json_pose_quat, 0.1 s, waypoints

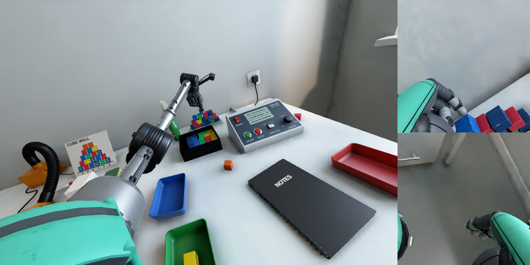R 168 -340 517, -33 0 -94, 94 0 -33, 96, tips 15 -12 123, 21 106 124, 4 106 125, -13 107 122, -28 104 102. L 699 638 851, 9 3 -100, -55 -83 -8, 23, tips 15 -20 124, 15 -73 126, 6 -44 72, -10 -41 63, -22 -40 57. Base. Head 48 15. Camera 231 69 1119, 51 72 -48, 69 -67 -27
{"right": {"position": [0.168, -0.340, 0.517], "rotation": [0.121, -0.696, -0.698, 0.118], "gripper": 0.096, "thumb": [0.015, -0.012, 0.123], "index": [0.021, 0.106, 0.124], "middle": [0.004, 0.106, 0.125], "ring": [-0.013, 0.107, 0.122], "little": [-0.028, 0.104, 0.102]}, "left": {"position": [0.699, 0.638, 0.851], "rotation": [0.028, -0.956, 0.289, -0.039], "gripper": 0.023, "thumb": [0.015, -0.020, 0.124], "index": [0.015, -0.073, 0.126], "middle": [0.006, -0.044, 0.072], "ring": [-0.010, -0.041, 0.063], "little": [-0.022, -0.040, 0.057]}, "base": [0.000, 0.000, 0.000], "head": [0.836, 0.261]}

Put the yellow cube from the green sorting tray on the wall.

{"right": {"rotation": [0.117, -0.697, -0.699, 0.115]}, "left": {"position": [0.699, 0.638, 0.866], "rotation": [0.034, -0.956, 0.289, -0.037], "gripper": 0.024, "middle": [0.006, -0.043, 0.074], "ring": [-0.010, -0.041, 0.066], "little": [-0.021, -0.039, 0.060]}, "head": [0.835, 0.264]}
